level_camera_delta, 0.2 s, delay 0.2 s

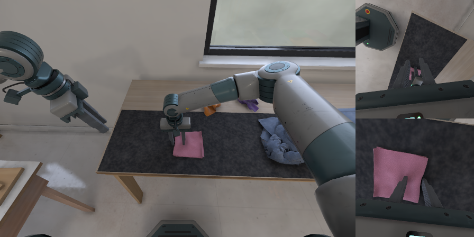R 4 647 403, 9 100 0, -100 9 3, 44. L -249 385 306, 23 97 12, -48 0 88, 28. Base. Head 0 49. Camera 663, 0 75 66, 100 0 0

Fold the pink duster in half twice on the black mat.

R505501501500500500487 L500500500
